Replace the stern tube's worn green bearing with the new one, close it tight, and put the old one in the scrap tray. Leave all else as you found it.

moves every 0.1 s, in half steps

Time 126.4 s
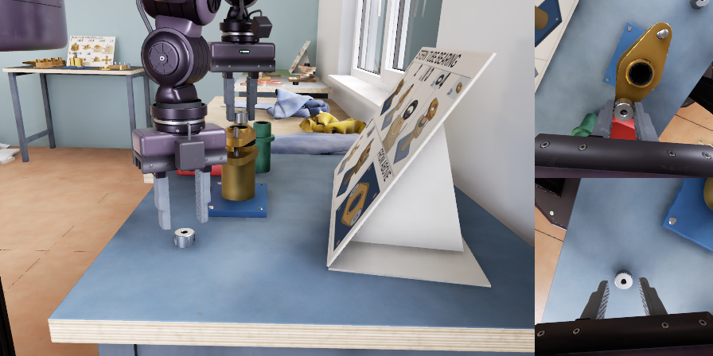C518 R473563381500600500587500549042e458455320 L489537435500600500406500466026e459425491

L497502500500614500500e502500493
L497502500500614500500e503504497
L498502501500614500500
L498502501500606500510
L498502501502566499508
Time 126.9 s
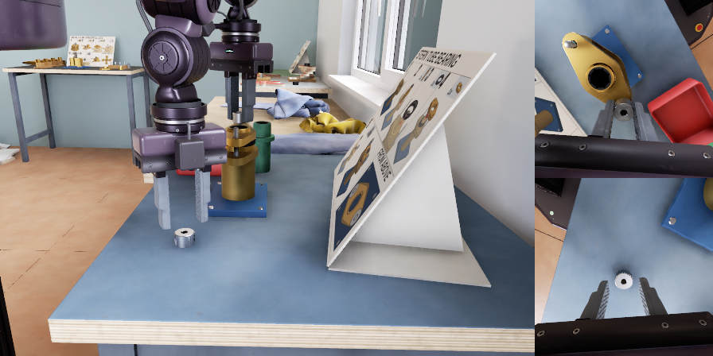C518 R473563381500600500587500549042e458455320 L489537435500600500432500574026e458422489

L498502501500522500500
L498502501500504500500
L498498501500492500500
L496496501500450500500
L496498501499408498500
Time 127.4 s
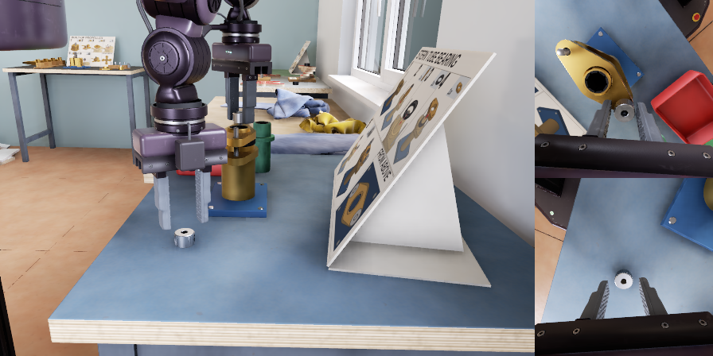C518 R473563381500600500587500549042e458455320 L489537435500600500435500576034e459423490

R498498501 L498500501499390498500
L500500503500386500500
L500498503500386500500
L498498501500386500500
L496498501500386500500
